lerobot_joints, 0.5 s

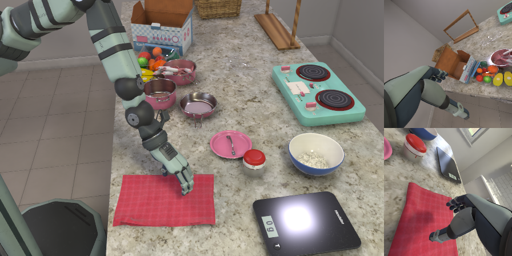R joints 143 50 -69 101 -7 13 22, 150 -708 62, -1 1 -100, -2 -100 -1, 70, tips 13 -2 105, 17 80 106, 3 80 105, -11 81 102. L joints 157 -12 62 70 67 -40 -8, 473 -75 445, 0 0 -100, -100 0 0, 81, tips 13 10 103, 18 -89 104, 3 -89 105, -11 -90 102. Torso joints 836. Camera -316 -1137 741, 61 49 -63, 61 -79 -3
{"right_j1.pos": 142.8, "right_j2.pos": 49.6, "right_j3.pos": -68.6, "right_j4.pos": 101.0, "right_j5.pos": -7.1, "right_j6.pos": 12.8, "right_j7.pos": 22.3, "right_grip.pos": 87, "right_thumb_x.pos": 12.7, "right_thumb_y.pos": -2.2, "right_thumb_z.pos": 104.5, "right_index_x.pos": 17.5, "right_index_y.pos": 80.3, "right_index_z.pos": 105.6, "right_middle_x.pos": 3.1, "right_middle_y.pos": 80.2, "right_middle_z.pos": 105.5, "right_ring_x.pos": -10.8, "right_ring_y.pos": 80.8, "right_ring_z.pos": 101.7, "left_j1.pos": 157.3, "left_j2.pos": -12.0, "left_j3.pos": 61.8, "left_j4.pos": 69.7, "left_j5.pos": 67.3, "left_j6.pos": -39.5, "left_j7.pos": -7.8, "left_grip.pos": 100, "left_thumb_x.pos": 12.6, "left_thumb_y.pos": 10.3, "left_thumb_z.pos": 103.3, "left_index_x.pos": 17.8, "left_index_y.pos": -89.0, "left_index_z.pos": 104.3, "left_middle_x.pos": 3.4, "left_middle_y.pos": -89.5, "left_middle_z.pos": 105.3, "left_ring_x.pos": -10.6, "left_ring_y.pos": -90.1, "left_ring_z.pos": 102.1, "t1.pos": 836.5}

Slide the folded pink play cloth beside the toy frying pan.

{"right_j1.pos": 143.4, "right_j2.pos": 51.7, "right_j3.pos": -76.0, "right_j4.pos": 105.0, "right_j5.pos": -27.3, "right_j6.pos": 20.3, "right_j7.pos": -1.7, "right_grip.pos": 86, "right_thumb_x.pos": 12.8, "right_thumb_y.pos": -2.3, "right_thumb_z.pos": 104.5, "right_index_x.pos": 17.5, "right_index_y.pos": 80.6, "right_index_z.pos": 105.6, "right_middle_x.pos": 3.2, "right_middle_y.pos": 80.4, "right_middle_z.pos": 105.5, "right_ring_x.pos": -10.8, "right_ring_y.pos": 80.9, "right_ring_z.pos": 101.7, "left_j1.pos": 157.3, "left_j2.pos": -12.0, "left_j3.pos": 61.8, "left_j4.pos": 69.6, "left_j5.pos": 67.3, "left_j6.pos": -39.5, "left_j7.pos": -7.8, "left_grip.pos": 100, "left_thumb_x.pos": 12.6, "left_thumb_y.pos": 10.3, "left_thumb_z.pos": 103.3, "left_index_x.pos": 17.8, "left_index_y.pos": -89.0, "left_index_z.pos": 104.3, "left_middle_x.pos": 3.4, "left_middle_y.pos": -89.5, "left_middle_z.pos": 105.3, "left_ring_x.pos": -10.6, "left_ring_y.pos": -90.1, "left_ring_z.pos": 102.1, "t1.pos": 836.5}
